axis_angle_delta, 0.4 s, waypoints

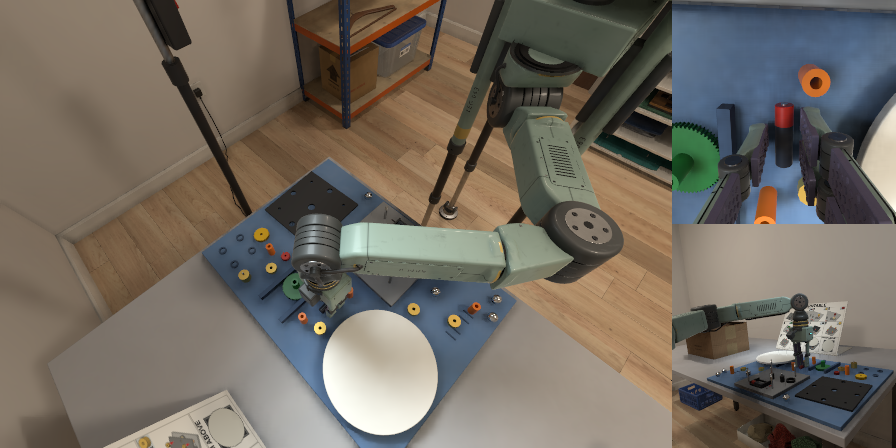R 783 -35 36, 0 0 -100, -2 100 0, 24. Base. Camera 894 138 666, -34 -40 -85, -71 70 -4

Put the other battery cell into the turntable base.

position: 0.1 -0.1 -0.2; rotation: -0.03 -0.02 -1.00 0.5; gripper: 1.0
